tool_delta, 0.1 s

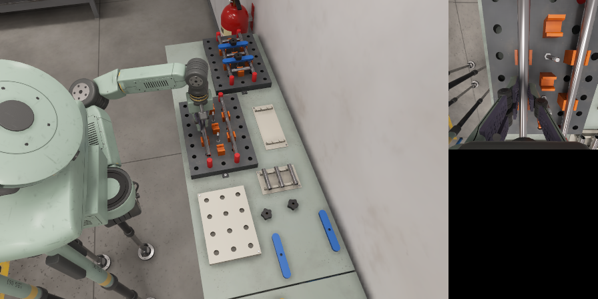R -85 913 714, 0 100 0, 98 0 20, 15. Base. Camera 1006, 0 84 55, 100 0 0

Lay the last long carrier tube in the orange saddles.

R500500503500500500485
